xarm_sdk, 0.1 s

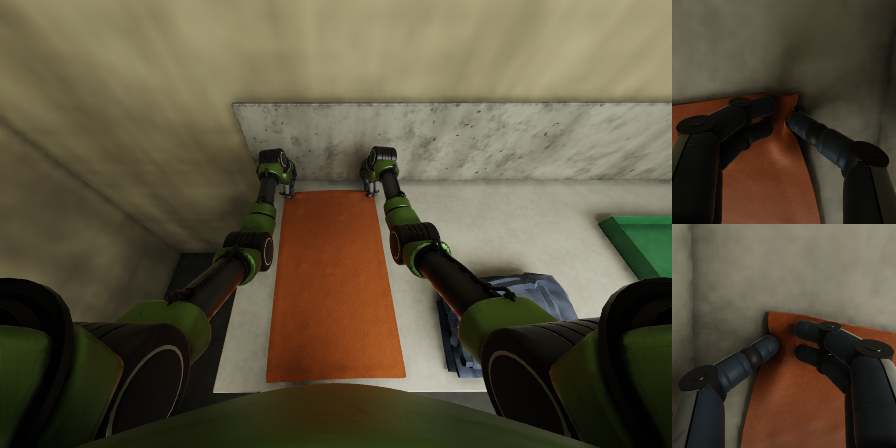R 756 -142 17, -8 -3 -100, -93 -35 8, 13, tips 0 -13 142, 12 17 144, -12 16 144. L 748 199 16, -7 2 -100, 97 -25 -8, 12, tips 0 13 142, 12 -15 144, -12 -16 144. Base. Head 0 57. Camera 105 0 771, 54 0 -84, 0 -100 0
right.set_servo_cartesian([756.1, -141.5, 16.7, 175.3, -0.1, -69.5])
right.set_gripper_position(86)
right.move_thumb(0.0, -13.3, 141.9)
right.move_index(11.5, 16.9, 144.3)
right.move_middle(-11.5, 16.2, 144.4)
left.set_servo_cartesian([747.6, 198.9, 16.4, -175.6, -0.1, 75.5])
left.set_gripper_position(78)
left.move_thumb(0.0, 12.8, 141.5)
left.move_index(11.5, -15.4, 144.2)
left.move_middle(-11.5, -16.5, 144.0)
base.move(0.0, 0.0, 0.0)
head.move(0.0, 57.4)

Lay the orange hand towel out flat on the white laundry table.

right.set_servo_cartesian([751.5, -143.3, 15.6, 175.3, -0.1, -69.5])
right.set_gripper_position(0)
right.move_thumb(0.0, -2.5, 137.9)
right.move_index(11.5, 7.0, 141.8)
right.move_middle(-11.5, 5.7, 141.9)
left.set_servo_cartesian([742.8, 200.1, 15.3, -175.5, -0.1, 75.5])
left.set_gripper_position(0)
left.move_thumb(0.0, 3.1, 138.1)
left.move_index(11.5, -6.1, 141.8)
left.move_middle(-11.5, -6.1, 141.6)
base.move(0.1, 0.0, 0.0)
head.move(0.1, 57.3)
